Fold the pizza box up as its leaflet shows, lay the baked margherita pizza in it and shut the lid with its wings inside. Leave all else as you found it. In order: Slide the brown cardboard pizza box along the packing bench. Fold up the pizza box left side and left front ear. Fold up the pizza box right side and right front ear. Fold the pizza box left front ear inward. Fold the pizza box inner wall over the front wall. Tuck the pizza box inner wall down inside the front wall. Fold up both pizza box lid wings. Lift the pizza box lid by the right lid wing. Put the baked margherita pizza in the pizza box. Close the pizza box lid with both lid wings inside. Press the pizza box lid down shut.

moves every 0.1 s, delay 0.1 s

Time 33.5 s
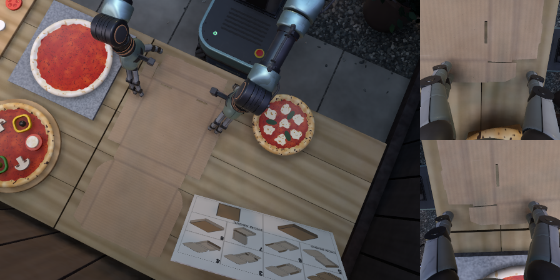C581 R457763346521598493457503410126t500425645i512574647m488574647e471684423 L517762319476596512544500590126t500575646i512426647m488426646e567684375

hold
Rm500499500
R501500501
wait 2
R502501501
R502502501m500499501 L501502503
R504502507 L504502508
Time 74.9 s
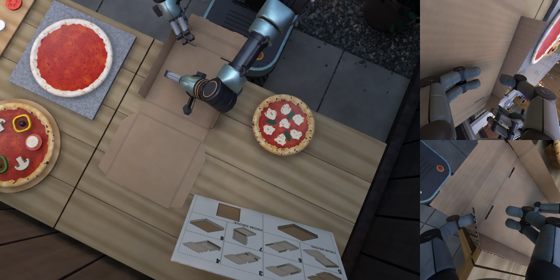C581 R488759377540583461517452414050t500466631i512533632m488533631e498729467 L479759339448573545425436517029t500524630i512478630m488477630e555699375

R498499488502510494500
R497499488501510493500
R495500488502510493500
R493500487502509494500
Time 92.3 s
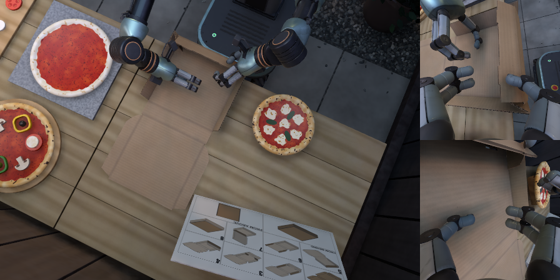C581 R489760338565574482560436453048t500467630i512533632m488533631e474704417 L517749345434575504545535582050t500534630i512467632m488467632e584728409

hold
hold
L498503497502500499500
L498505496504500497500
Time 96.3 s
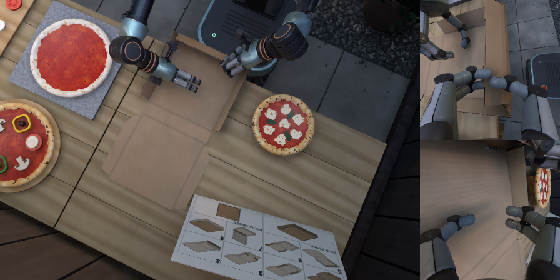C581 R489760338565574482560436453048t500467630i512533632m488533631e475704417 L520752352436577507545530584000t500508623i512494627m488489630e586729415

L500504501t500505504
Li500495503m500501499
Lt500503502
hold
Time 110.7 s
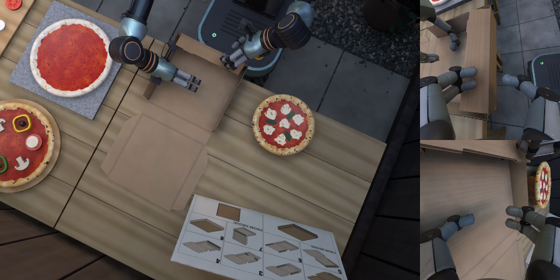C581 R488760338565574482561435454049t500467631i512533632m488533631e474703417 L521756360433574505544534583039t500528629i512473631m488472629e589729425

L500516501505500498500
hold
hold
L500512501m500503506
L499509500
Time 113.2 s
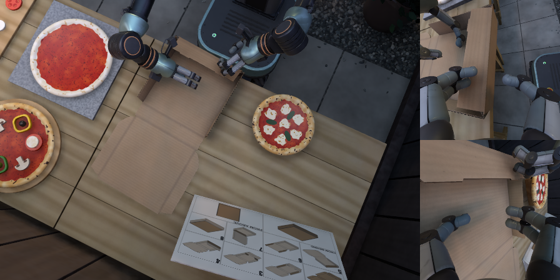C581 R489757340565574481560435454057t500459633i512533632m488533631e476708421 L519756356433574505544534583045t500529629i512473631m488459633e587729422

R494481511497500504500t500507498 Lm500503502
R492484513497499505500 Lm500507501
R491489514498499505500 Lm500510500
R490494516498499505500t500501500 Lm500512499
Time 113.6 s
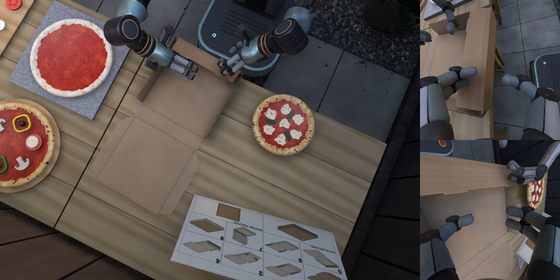C581 R486749344560577478565437456050t500465631i512533632m488533631e479712426 L520756356433574505544535583046t500528629i512473631m488459634e588729422

R491497517498499505500 Lm500514498
R491499518498500505500 Lm500516498
R492500519499500505500 Lm500515497
R493501520499499505500 Lm500513497
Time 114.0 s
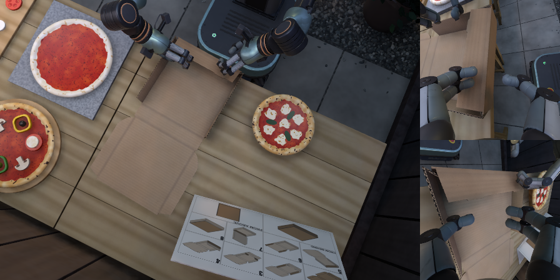C581 R482748352553581476570441458050t500466631i512533632m488533631e480717432 L519756356433574505544535583041t500528629i512473631m488468632e587729422

R493501520498499505500
R494501519498500505500 Lm500508499
R496502519499500504500 Lm500505500
R498504521498499504500 Lm500503500
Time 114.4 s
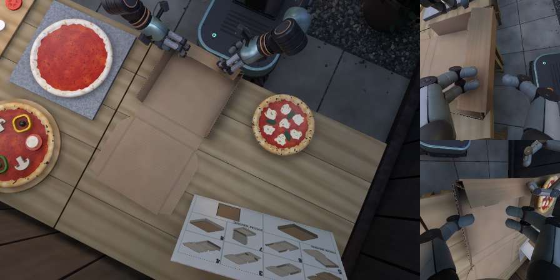C581 R479749360547584474574446460049t500466631i512533632m488533631e482721440 L519756356433574505545534583037t500528629i512473631m488477629e587729422

R499507521497499504500 Lm500502501
R500509519497500504500 Lm500500501
R501511514498500504500 Lm500499502
R501515509498500503500
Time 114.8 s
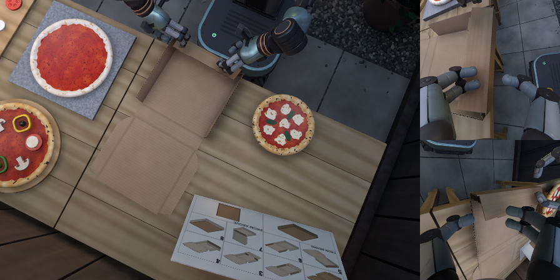C581 R478753369542586470577449463049t500466631i512533632m488533631e485725449 L519756356433574505545534583036t500528629i512473631m488477629e587729422

R502516503498500501500 Lm500498503
R502511501 Lm500498503
Lm500497503
Lm500497503
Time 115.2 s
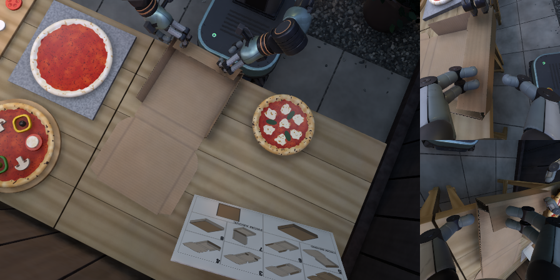C581 R479758370541586469578450464049t500466631i512533632m488533631e487727453 L519756356433574505545534583037t500528629i512473631m488476629e587729422

Lm500497503
Lm500497503
Lm500497503
hold
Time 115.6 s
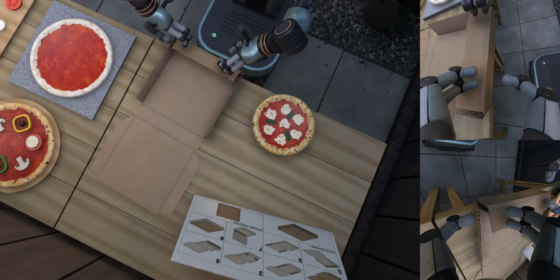C581 R479758370541586469578450464049t500466631i512533632m488533631e487727453 L519756356433574505545534583038t500528629i512473631m488474630e587729422

R500499501
hold
Lm500498502
hold
hold
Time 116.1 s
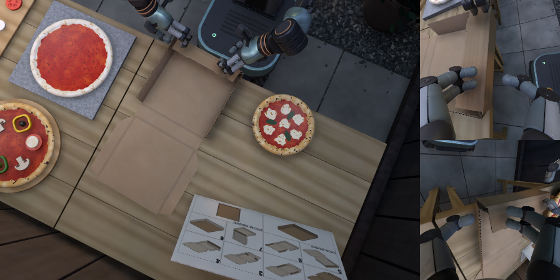C581 R479758370541586469578450464049t500466631i512533632m488533631e487727453 L519756356433574505545534583039t500528629i512473631m488473631e587729422

hold
hold
R500500495501503500500 Lm500499502
R500501491501506499500
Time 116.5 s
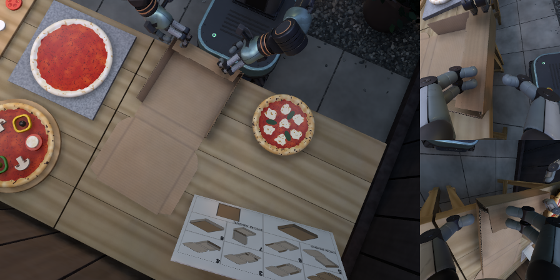C581 R479758370541586469578450464049t500466631i512533632m488533631e487727453 L520757356433574505545534583039t500528629i512473631m488472631e587729422

R502501493501505499500
R503501496502502500500 Lm500500502
R504501497
R504500498501500499500
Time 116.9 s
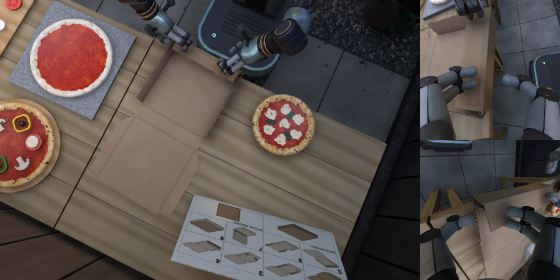C581 R479759367540586468575450458049t500466631i512533632m488533631e488726451 L519757356433574505545534583039t500528629i512473631m488472631e587729422

R504500498
R504501498501500499500
R504500498
R503500499m500500501 Lm500501501
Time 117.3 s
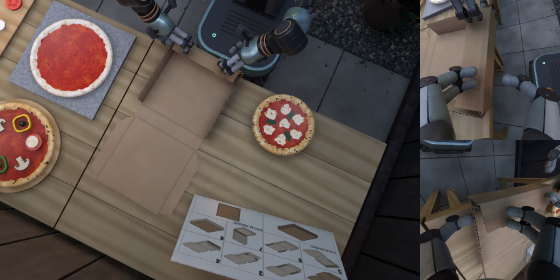C581 R481759366540586470575450457051t500465631i512533632m488533631e489726450 L519757356433574505545534583039t500528629i512473631m488472631e588729422

hold
Rt500503500 L500503501
hold
hold
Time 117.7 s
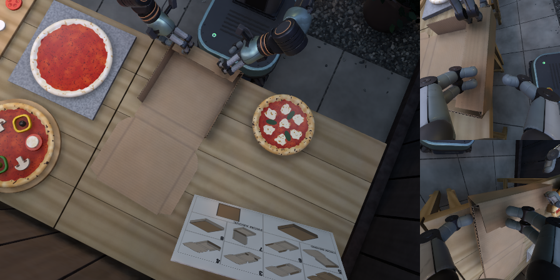C581 R481759366541586470575450457051t500464631i512533632m488533632e489726449 L519757356433574505545534583039t500528629i512473631m488472631e587729422

R502502499502500499500t500504500 Lm500501502
R502504499503499498500
R503503499503497498500 L501503502
R503502500502495499500 L501503503
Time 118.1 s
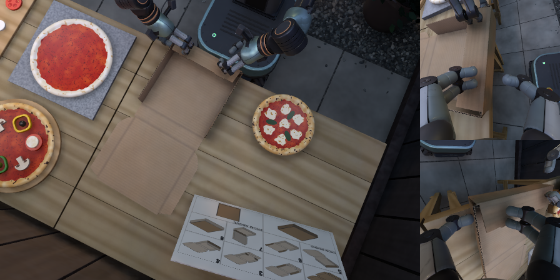C581 R481759366542586473575450456050t500465631i512533632m488533632e488725448 L520757356433574505545534583039t500528629i512473631m488472631e588729422

R504502500501494499500t500504500 L502503504m500502501
R504501501501494499500m500501501 L502503504
R504501501501494499500 L502503504
R505501501500494499500 L502503504m500503500
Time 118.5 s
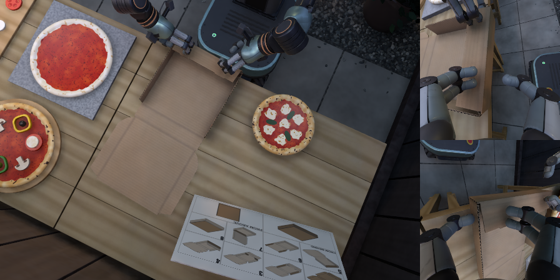C581 R481760366545587477577450461049t500466631i512533632m488533632e486724446 L520757357433574505544534583039t500528629i512473631m488471631e588729423

R504501501500496500500t500502500 Lm500504500
L501503503m500504500
R503501500 Lm500504500
Rm500499501
R503501500501500499500 Lm500505500
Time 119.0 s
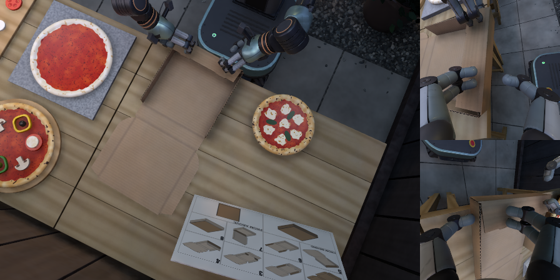C581 R481760366546587480579450465049t500467631i512533632m488534632e486724445 L520757357433574505544534583039t500528629i512473631m488472631e588729423

R502502499502501498500t500501500 L500502502
R501503498504502498500 L500501501
R501504497505503498500m500499500 L500501499m500504499
R500504496505504498500 L499501499
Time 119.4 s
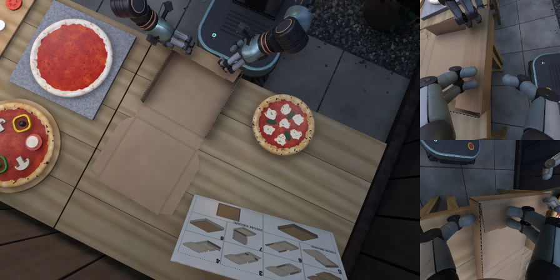C581 R481760366548586482577449462049t500467631i512533632m488534632e485723444 L520757357433574506545534583038t500528629i512473631m488474631e588729423

R499504496505504498500
R498504497505504498500 L500500500
R498504498506504498500t500501500m500497500
R498503497505503498500t500499500m500496500 Lm500501500
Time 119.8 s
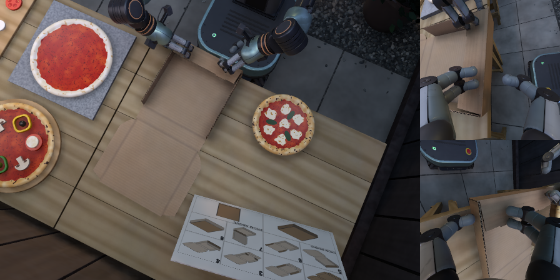C581 R481761364550585485573450454050t500467631i512533632m488535632e483722441 L520757357433574506545533583038t500529629i512473631m488475630e588729423

R499503498503502499500 Lm500500501
Rm500495500 Lm500499501
Lm500498500
Rm500494500 Lm500498500
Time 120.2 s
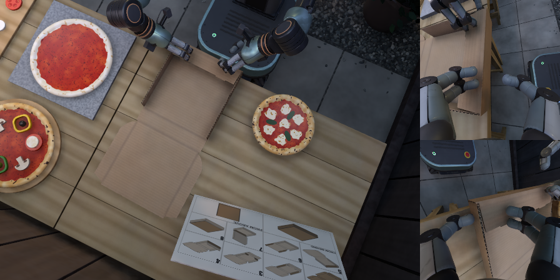C581 R481761363551585487571450451051t500466631i512533632m488535632e481721439 L520757357433574506545533583037t500528629i512473631m488475631e588729422

hold
Rm500494500
Rm500493500 L500499501
L501498501
L501498501
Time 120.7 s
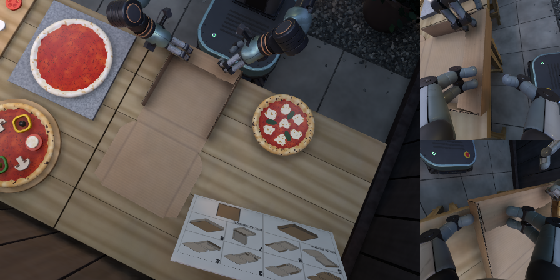C581 R481761363551585487571450451051t500466631i512533632m488535632e481721439 L520757357433574506545533583038t500528629i512473631m488473630e588729422

Rm500493499
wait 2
Rm500492499 L498498497t500499500i500501500m500501500
Rm500492498 L496497493500501499500t500497499i500503499m500502499
L496498492t500498500i500501500m500501500
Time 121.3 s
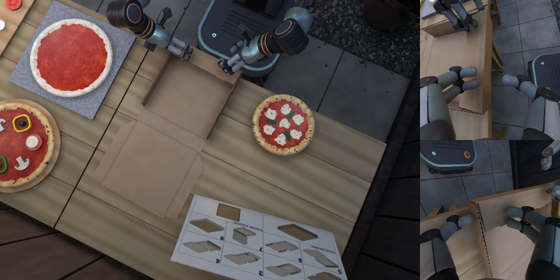C581 R481761363551585487571450451051t500466631i512533632m488534633e482721439 L520756356433574506545533583037t500528629i512473631m488474630e588729422

L496499493501501499500t500497499i500503499m500503499
Rt500501500m500492498 L496499493t500495499i500504499m500504499
L496499494500501499500t500501501i500500501m500500501
Rm500491498 L495500494500500498500i500499501m500498501
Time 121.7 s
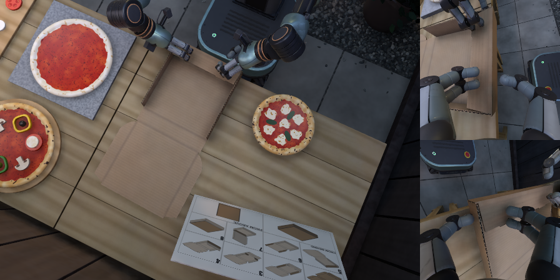C581 R481761363551585487571450451051t500465631i512533632m488534632e482721439 L518756353435575508547532583030t500524628i512476630m488477630e586729417

L495503494502500497500
L496504495502500498500i500499500
L498506497502500498500
Rm500491498 L499507500502500498500
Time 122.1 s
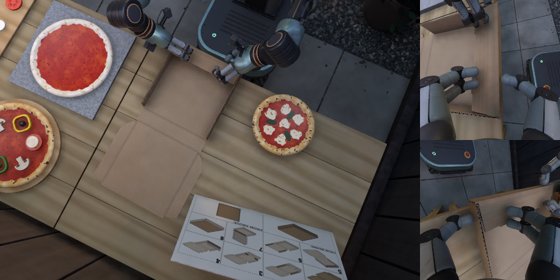C581 R481761363551585487571450451050t500466631i512533632m488533632e482721439 L516757350437577510548528583035t500527630i512475631m488475630e583728413

Rt500502500 L501509501503499498500
L502511502504499498500
Rm500494499 L503513502504500497500m500499504
Rm500495499 L504514503505500497500
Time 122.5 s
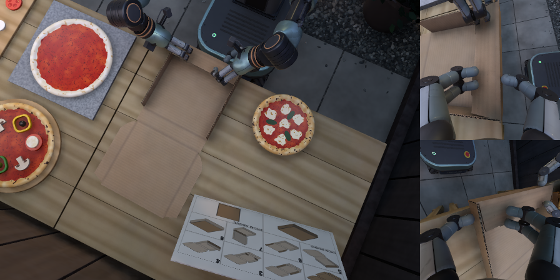C581 R481761363551585487571450451048t500467631i512533632m488531631e481721439 L515758350438578511548526584035t500527630i512475631m488475627e582728412

Rm500496499 L504515504505500497500m500499506
L504515504505500497500m500499507
Rm500497500
Rt500500499 Lm500500508
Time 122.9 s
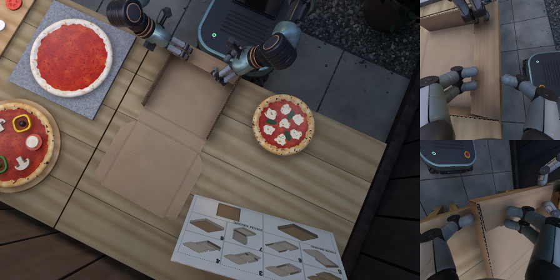C581 R481761363551585487571450451048t500467631i512533632m488531631e481721439 L515758350439579513548524584036t500527630i512475631m488473627e581727411

Rt500499500m500498500 Lm500500509
L504514503
L504507503m500500509
Rm500499501 L503500503505499498500
L502495502505499498500m500500507
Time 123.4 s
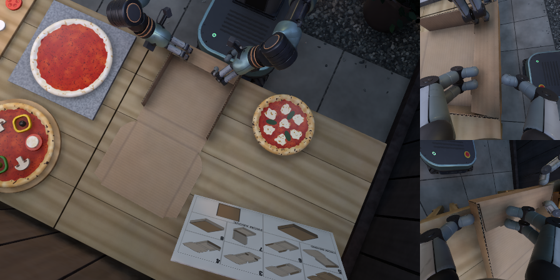C581 R481761363551585487571450451048t500466631i512533632m488531631e481721439 L516757350440579513548523584036t500527630i512475631m488473630e581727411

Rm500500502 L502492500504499498500
Rm500501502 L506490497502499498500m500500502
L512490494500499497500m500501497
Rm500501502 L516493493500499496500m500501495
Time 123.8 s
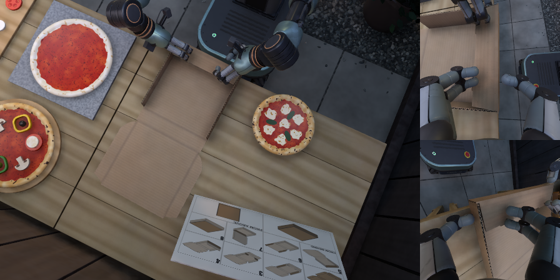C581 R480761363551585487571450451049t500466631i512533632m488531631e481721439 L517755350442580515548518586036t500527630i512475631m488473637e581727409

Rm500501502 L517496492500500496500m500501495
L517498492500500497500
Rm500502502 L516500492500500497500
L516502492500500496500
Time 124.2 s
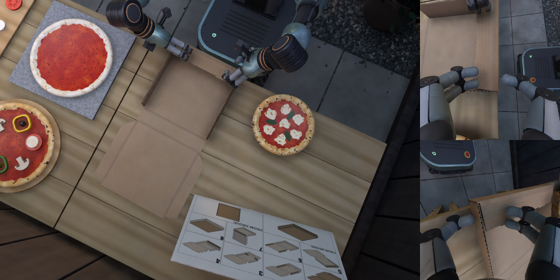C581 R480761363551585487571450451049t500466631i512533632m488532631e481721439 L524752346447583514548516586035t500527630i512475631m488475631e586727405

L516502491500499496500
Rm500502502 L514502492500499496500
L514503492501500496500
Rm500502502 L512506492501500497500
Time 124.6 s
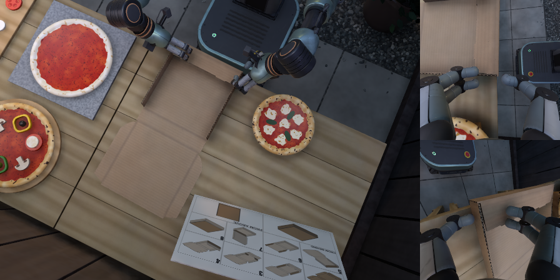C581 R480761363551585487571450451049t500466631i512533632m488532632e481721439 L531753342452586514548513587035t500527630i512475631m488475631e590727401

Rm500502502 L511509493501500497500
L508513494501500496500
L505515495
L502517498501499498500
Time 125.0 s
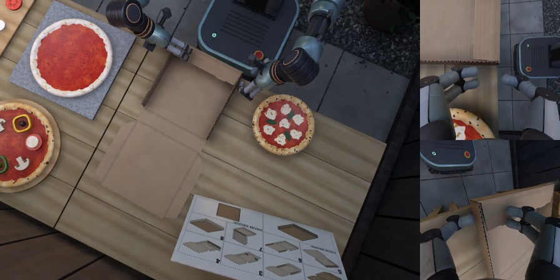C581 R480761363551585487571450451050t500466631i512533632m488533632e481721439 L535757339456589516549509587035t500527630i512475631m488475631e592726398

L500516501501499498500
L496509503501500499500
L495503504
L495500504
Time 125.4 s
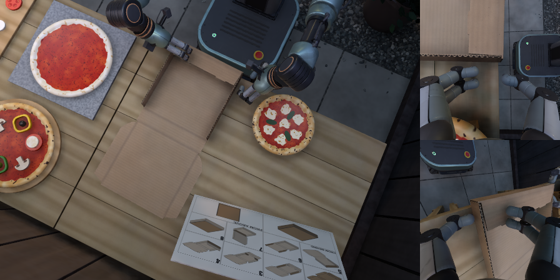C581 R480761363551585487571450451050t500466631i512533632m488533632e481721439 L535763338458589517548506587035t500527630i512475631m488475631e591726398

R501501501 L495499504
R501500502 L497499502
R501498502
R502497502m500500501
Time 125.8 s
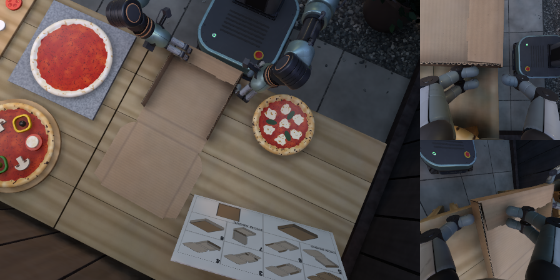C581 R480761363551585487571450451050t500466631i512533632m488534633e481721439 L533763340458589517548506587035t500527630i512475631m488475631e589726399

R502497502 L500499501
R502496502m500499500
R501496502
hold
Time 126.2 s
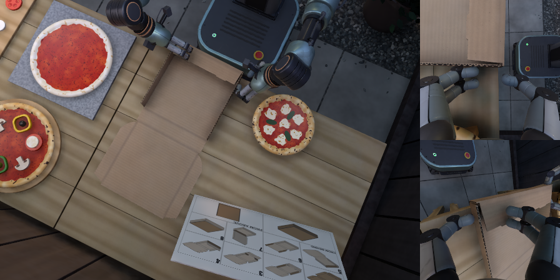C581 R481759364551585487571450451050t500466631i512533632m488534633e482721440 L533763339458589517548506587035t500527630i512475630m488475631e589726399

Rm500499500
Rm500499499
hold
hold
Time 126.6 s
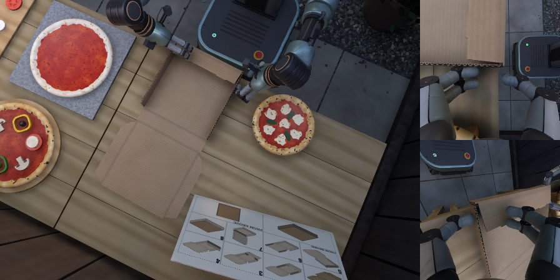C581 R481759364551585487571450451050t500466631i512533632m488534632e482721440 L533763339458589517548506587035t500527630i512475630m488475631e589726399

R501499500 L499499501
Rm500498500 L499499502
R502499500 L498499502i500499501
L498500502
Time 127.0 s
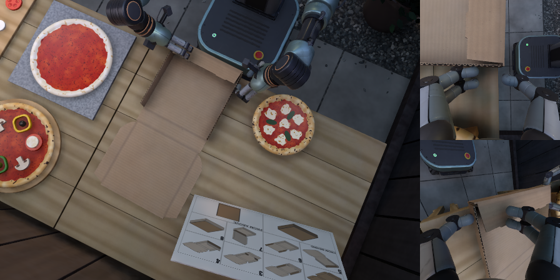C581 R481759364551585487571450451051t500465631i512533632m488533632e482721439 L533763340458589517548506587035t500527630i512475630m488475631e589726399

R502500500
Rt500502500
hold
Rt500503500 Li500498501
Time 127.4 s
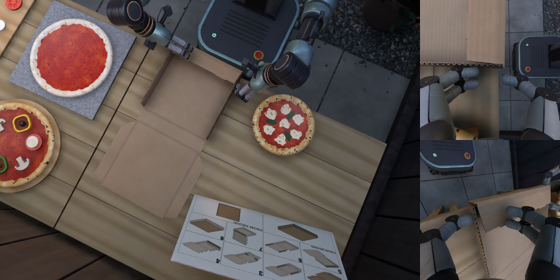C581 R481759364550585487571450451051t500464631i512533632m488533631e482721439 L533763340458589517548506587035t500527630i512475630m488475631e589726399

hold
Rm500500501
hold
Rt500503499
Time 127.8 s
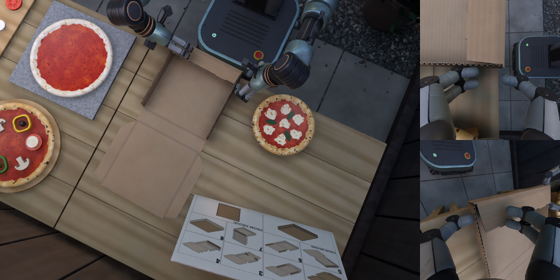C581 R481759364550585487571450450050t500465631i512533632m488533632e482721439 L533763340458589517548506587035t500527630i512475630m488475631e589726399

hold
R502500500 Li500498501
R503500499
Rt500504499
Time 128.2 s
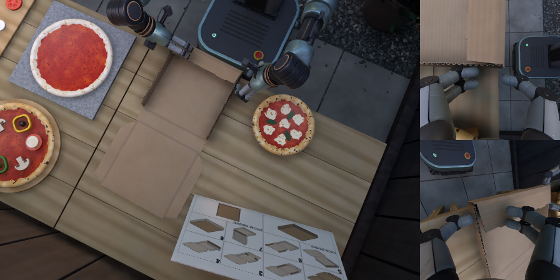C581 R481759364550585487571451450050t500465631i512533632m488533632e482721439 L533763340458589517548506587035t500527630i512475630m488475631e589726399

R504500499
R503501500502500500500
R503503500503500499500m500501501 L499499502
R503504500503499499500
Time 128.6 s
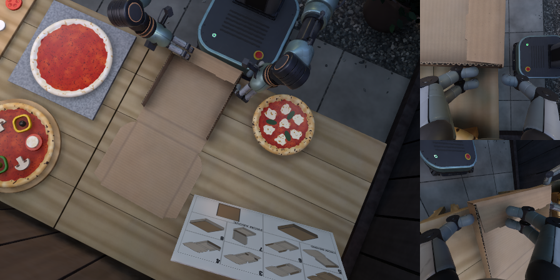C581 R482759363550586488571451450050t500466631i512533632m488533632e483721439 L533763340458589517548506587035t500527630i512474630m488475631e589726399

R503505501503499499500
R504505501503500499500t500503501
R504505501503500499500t500502501
R504505501503499499500 Li500499502
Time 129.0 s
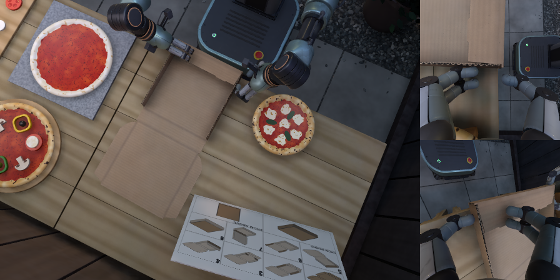C581 R481761363551586493571453447049t500467630i512533632m488533632e482720437 L533763340458589517548506588035t500527630i512474630m488475631e589726399

R504505502503499499500t500502501
R504504501t500502501
hold
Rt500502501
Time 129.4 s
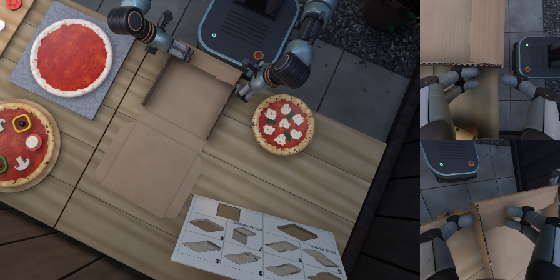C581 R482762363551586496571455446049t500466631i512533632m488533632e481719435 L533763340458589517548506588035t500527630i512474631m488475631e589726399

hold
L500499501
L505496498499501500500
L508492496498501501500i500499501
L506487498498500502500
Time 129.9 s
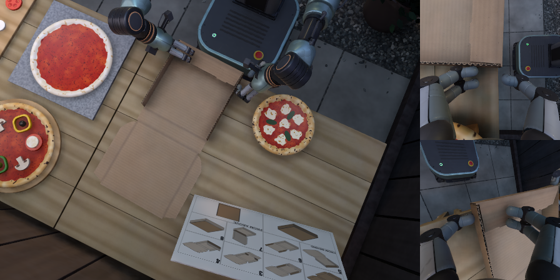C581 R482762363552586496571454447049t500467631i512533632m488534632e482719435 L534762339458589516548507587036t500527630i512473632m488475631e590726399

Rt500501500m500499501 L501484502498500503500i500501499
L497483504498500503500
Rt500500499m500498501 L495485505498500503500i500501499
L494490506499501504500
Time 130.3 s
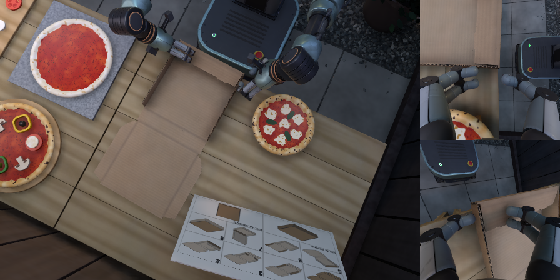C581 R482762363552585496571454447049t500467632i512533632m488534633e482719435 L534756339454588513548512587035t500527630i512474631m488475631e592726399

Rt500499500m500498500 L492495507499501504500
Rm500498500 L489497508499501504500
Rt500499500m500498500 L486497509499500504500
Rm500498500 L485498510499500504500
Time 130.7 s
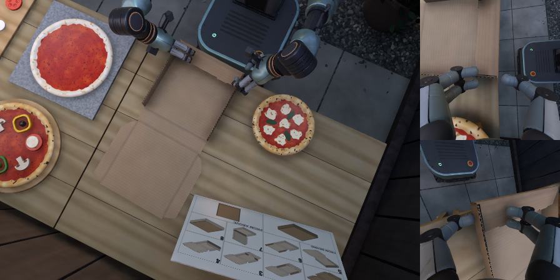C581 R482762363552585496571454447049t500467631i512533632m488534632e482719435 L530754342449585512548516586035t500527630i512474631m488475631e591727402

L484499511499501504500
L484499509499501504500
Rm500497499 L484499508499501505500
L485501508499501505500
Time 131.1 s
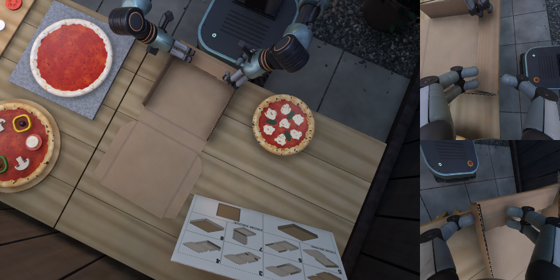C581 R482762363552585496571454447050t500466631i512533632m488534632e482719435 L523754346444582512548520585035t500527630i512474631m488475631e586728407

L486504507498501504500
L486505506498501504500
L487506506498501504500
L493507504499501502500
